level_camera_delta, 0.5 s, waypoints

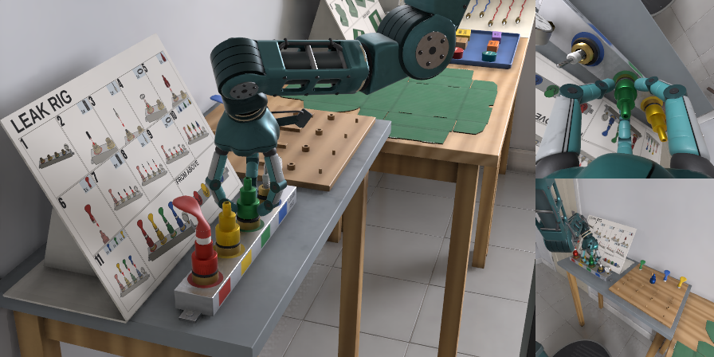R -32 548 1066, 0 100 0, -10 0 -99, 35, tips 0 -25 152, 22 13 152, -23 13 152. Base. Camera 605, 0 43 90, 100 0 0

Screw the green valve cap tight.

R500500500500481500506t500497501i502502500m498502500 B500500500
